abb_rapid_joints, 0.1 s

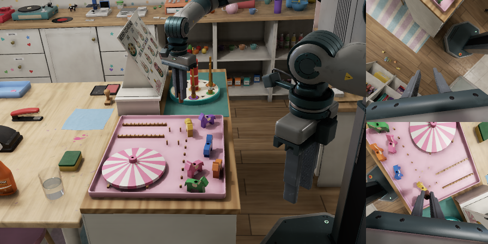R joints 70 51 -86 110 -105 84 15, 549 -281 939, 0 0 -100, 70 -72 0, 17. L joints 36 87 -31 129 91 -95 170, 396 473 1094, 0 0 -100, -78 -63 0, 42. Torso joints 823. Base. Camera 647 999 1570, -7 -86 -50, -99 11 -5
T_ROB_R: MoveAbsJ [70.4,51.3,-85.6,110.2,-105.4,83.6,15.1], vmax, fine, tool0;
T_ROB_R: g_MoveTo 16.8;
T_ROB_L: MoveAbsJ [36.0,86.8,-31.1,128.8,90.9,-95.3,169.5], vmax, fine, tool0;
T_ROB_L: g_MoveTo 41.6;
Set_torso [823.4];
Set_base [0.0,0.0,0.0];

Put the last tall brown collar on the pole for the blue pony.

T_ROB_R: MoveAbsJ [71.3,59.1,-84.9,109.9,-102.8,82.8,7.1], vmax, fine, tool0;
T_ROB_R: g_MoveTo 0.1;
T_ROB_L: MoveAbsJ [36.0,86.7,-31.1,128.9,90.8,-95.3,169.6], vmax, fine, tool0;
